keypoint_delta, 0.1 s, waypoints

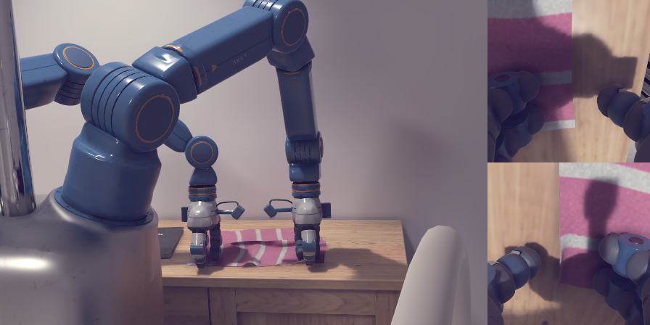R 112 471 1392, -1 99 -13, 4 13 99, 40, tips 0 -32 116, 15 30 117, -15 30 117. L -108 471 1408, -2 99 -12, -18 -13 -98, 40, tips 0 32 116, 15 -30 117, -15 -30 117. Camera 496, -1 19 98, 100 5 0

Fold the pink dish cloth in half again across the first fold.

R496503481501502501501500510t500499500i500502501m500501500 L497502488500500495500501504t500500500i500499500m500500500
